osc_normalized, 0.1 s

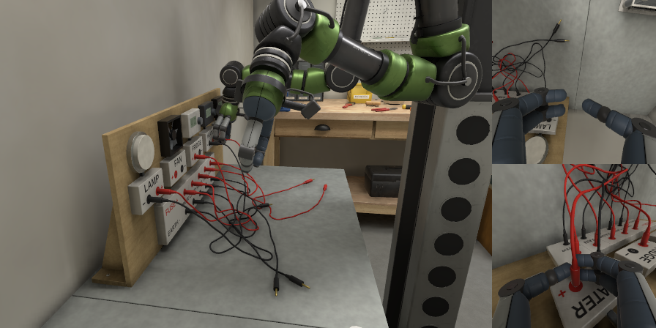R 511 -160 956, 17 49 -85, -1 87 50, 2, tips 0 -10 128, 12 7 130, -12 11 131. L 316 389 1075, 22 0 -97, 0 100 0, 20, tips 0 19 129, 12 -18 130, -12 -18 130. Base. Camera 225 874 1252, 18 -93 -33, -98 -18 -2

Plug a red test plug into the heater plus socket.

[0.013, 0.000, -0.001, 0.000, 0.000, 0.000, 1.00, 0.000, 0.000, 0.000, 0.000, 0.000, 0.000, 0.000, 0.000, 0.000, 0.000, 0.000, 0.000, 0.000, 0.000, 0.000, 0.68, 0.000, 0.000, 0.000, 0.000, 0.000, 0.000, 0.000, 0.000, 0.000, 0.000, 0.000, 0.000]
